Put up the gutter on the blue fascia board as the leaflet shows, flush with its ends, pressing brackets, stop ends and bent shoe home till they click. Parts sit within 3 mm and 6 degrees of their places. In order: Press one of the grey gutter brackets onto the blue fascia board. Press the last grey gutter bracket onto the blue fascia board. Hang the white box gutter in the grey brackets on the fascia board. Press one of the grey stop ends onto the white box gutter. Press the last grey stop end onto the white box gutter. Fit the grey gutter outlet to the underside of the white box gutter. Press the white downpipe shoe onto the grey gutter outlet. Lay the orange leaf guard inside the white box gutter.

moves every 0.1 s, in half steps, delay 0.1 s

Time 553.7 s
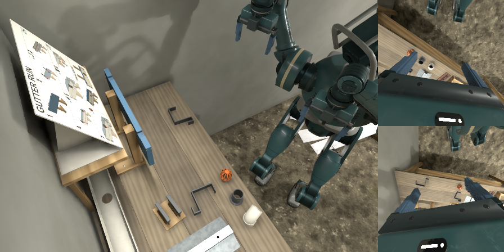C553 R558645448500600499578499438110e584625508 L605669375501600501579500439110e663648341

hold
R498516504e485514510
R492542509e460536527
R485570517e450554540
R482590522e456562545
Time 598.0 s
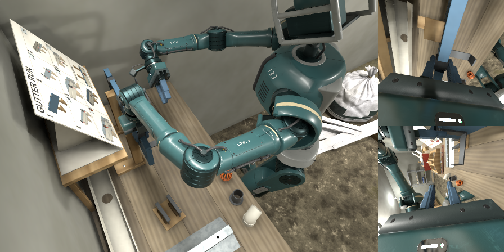C553 R481682416536540416465589528030e530668491 L459695383499600501587500549028e507638325

L499518498
L499514498
L499508498
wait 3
L499502498
L499496498
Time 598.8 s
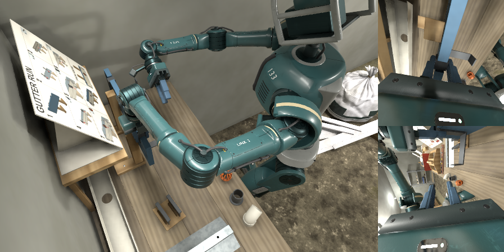C553 R481683416536540416465589528030e530668491 L459695383499600501587500549028e507638325

hold
L499494498
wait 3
L499498498498500501518
L499500498
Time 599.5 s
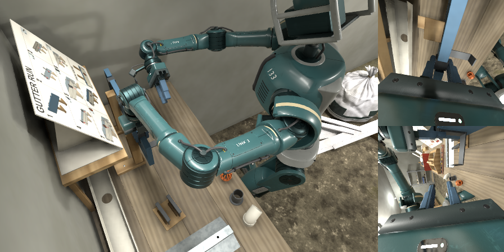C553 R481683416536540416465589528030e530668491 L459695383499600501587500549028e507638325

hold
L501502502
hold
hold
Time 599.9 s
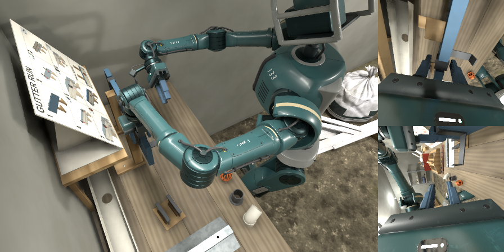C553 R481683416536540416465589528030e530668491 L459695383499600500587501549046e507638325

hold
hold
R513500520 L498480501
R529498543 L502458499502500499490
R544498568 L510436487503500500500
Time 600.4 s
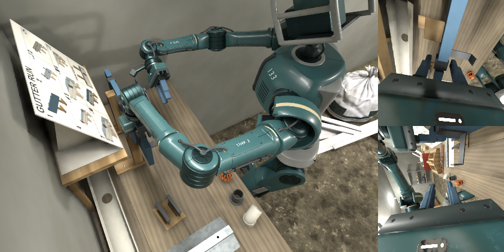C553 R482683417536540416465589528030e531669493 L459694383499600500587501549046e507637325

R552498581 L521426468504500502500
R556500586 L538432445505500503500
R557502588 L550444427508502504500
R557502588 L548458413511502504500
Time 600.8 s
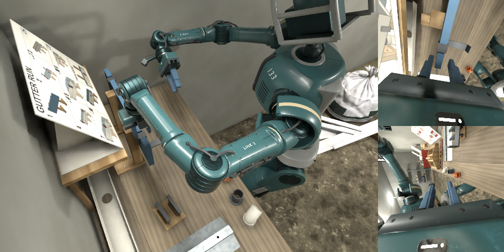C553 R492682433535540416465589528030e539673511 L463680377497600503587501549036e512634319

R554502585 L539468408512500506500
R542500569 L518488404511500504500
R530500550e534496537 L496508401511500504500
R516500526 L469532407510500503500
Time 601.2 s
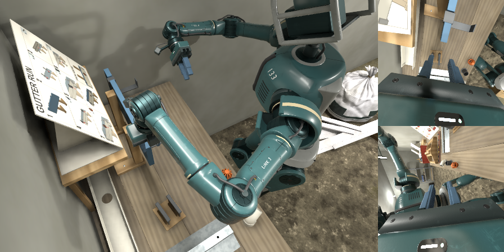C553 R502683450535540416465589528030e551676525 L471673358493599511588500548036e527639303

L452550418508500504500
L443558428508502504500
L440558430507500505500
L438556429507500505500
